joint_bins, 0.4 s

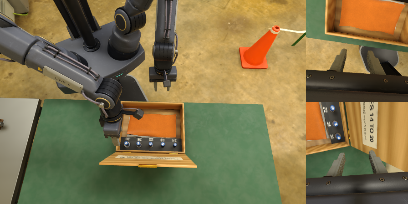R joints -31 34 0 93 -41 59 -10, 506 -58 292, 30 -16 -94, 82 -46 34, 52. L joints 18 14 23 127 -38 38 8, 373 200 211, 16 -8 -98, -42 -91 0, 45. Torso joints 592. Base. Camera 702 -6 1002, -34 16 -93, 45 89 -1

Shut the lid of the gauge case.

119 155 135 47 140 179 104 121 128 128 128 128 128 128 128 104 128 128 128 128
